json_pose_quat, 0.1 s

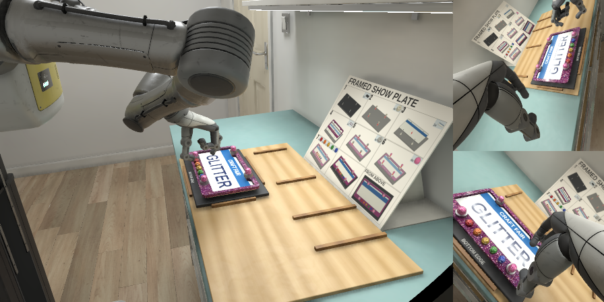R 457 7 121, 0 0 -100, 95 32 0, 29, tips 15 19 122, 16 82 124, 7 47 79, -11 43 72. L 431 387 211, 0 0 -100, -71 71 0, 18, tips 16 -27 122, 17 -75 124, 7 -47 80, -11 -43 72. Base. Camera 364 -862 500, 17 91 -39, 98 -21 -7
{"right": {"position": [0.457, 0.007, 0.121], "rotation": [0.001, -0.585, -0.811, -0.002], "gripper": 0.029, "thumb": [0.015, 0.019, 0.122], "index": [0.016, 0.082, 0.124], "middle": [0.007, 0.047, 0.079], "ring": [-0.011, 0.043, 0.072]}, "left": {"position": [0.431, 0.387, 0.211], "rotation": [0.002, 0.384, -0.923, -0.001], "gripper": 0.018, "thumb": [0.016, -0.027, 0.122], "index": [0.017, -0.075, 0.124], "middle": [0.007, -0.047, 0.080], "ring": [-0.011, -0.043, 0.072]}, "base": [0.000, 0.000, 0.000]}

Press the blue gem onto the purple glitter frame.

{"right": {"position": [0.465, -0.035, 0.150], "rotation": [0.001, -0.547, -0.837, -0.002], "gripper": 0.030, "thumb": [0.014, 0.018, 0.122], "index": [0.016, 0.083, 0.124], "middle": [0.007, 0.047, 0.080], "ring": [-0.011, 0.043, 0.071]}, "left": {"position": [0.431, 0.386, 0.211], "rotation": [0.002, 0.384, -0.923, -0.002], "thumb": [0.015, -0.027, 0.122], "index": [0.017, -0.074, 0.124], "middle": [0.006, -0.047, 0.081]}}
